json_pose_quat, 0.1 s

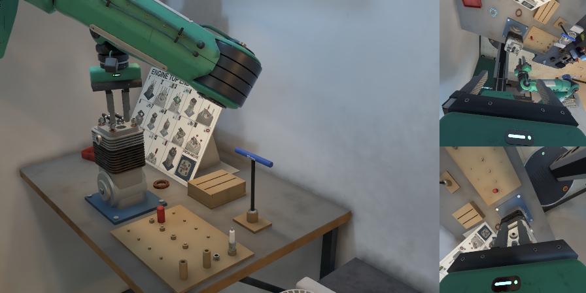R 354 -158 259, 0 0 -100, -83 56 0, 21. L 604 -60 558, -55 -7 -83, -1 -100 9, 110. Base. Camera -347 -987 610, 74 56 -38, 60 -80 -1
{"right": {"position": [0.354, -0.158, 0.259], "rotation": [0.000, -0.468, 0.884, -0.001], "gripper": 0.021}, "left": {"position": [0.604, -0.060, 0.558], "rotation": [0.041, 0.957, -0.018, -0.288], "gripper": 0.110}, "base": [0.000, 0.000, 0.000]}

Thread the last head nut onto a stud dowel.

{"right": {"position": [0.350, -0.211, 0.227], "rotation": [0.000, -0.412, 0.911, 0.000]}, "left": {"position": [0.603, -0.061, 0.558]}}
